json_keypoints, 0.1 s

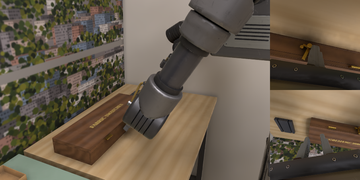R 428 -267 179, 51 1 -86, -36 91 -20, 30. L 477 -7 40, 55 1 -83, -2 100 0, 0. Base. Camera 42 770 553, 42 -83 -35, -89 -45 -1
{"right": {"points": [366.7, -268.2, 282.1, 436.9, -289.6, 183.9, 418.9, -244.0, 173.9]}, "left": {"points": [410.7, -8.6, 139.4, 477.0, 3.0, 39.5, 477.4, -17.0, 39.5]}, "base": [0.0, 0.0, 0.000]}

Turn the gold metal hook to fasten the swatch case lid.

{"right": {"points": [366.5, -268.4, 282.1, 436.8, -289.7, 184.0, 418.8, -244.1, 174.0]}, "left": {"points": [410.2, -16.8, 136.3, 476.5, -5.4, 36.4, 476.9, -25.4, 36.4]}}
